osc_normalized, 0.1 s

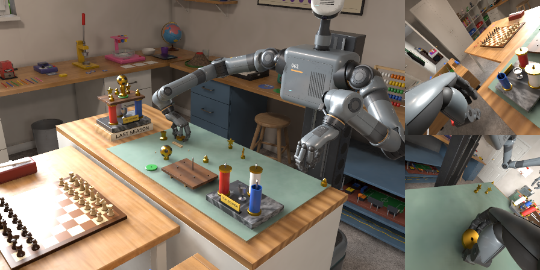R 425 -485 27, 0 2 -100, -27 96 2, 40, tips 17 17 123, 26 75 124, 6 73 124, -13 40 64. L 580 312 251, 0 0 -100, -97 26 0, 20, tips 17 -29 123, 25 -65 125, 6 -65 124, -13 -40 67. Base. Camera 1521 832 799, -63 -66 -40, -73 68 2

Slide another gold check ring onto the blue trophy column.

[0.008, 0.022, 0.038, 0.000, 0.000, 0.000, 0.48, 0.000, 0.000, 0.000, 0.000, 0.000, 0.000, 0.000, 0.000, 0.000, 0.000, 0.000, 0.000, 0.000, 0.000, 0.000, 0.000, 0.000, 0.000, 0.59, 0.000, 0.000, 0.000, 0.000, 0.000, 0.000, 0.000, 0.000, 0.000, 0.000, 0.000, 0.000, 0.000, 0.000, 0.000]
